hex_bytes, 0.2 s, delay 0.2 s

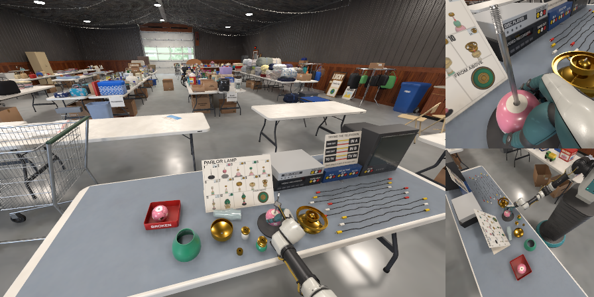R 264 719 602, -42 74 53, 79 0 62, 76, tips 14 4 125, 21 96 127, 4 94 125, -13 92 121, -28 94 108. Base. Camera 1530, 0 47 88, 100 0 0

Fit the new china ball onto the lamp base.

7FF8017E880080080026C8057907FF7FC8417F47FA85D8017FF8307FB8008207ED800800800
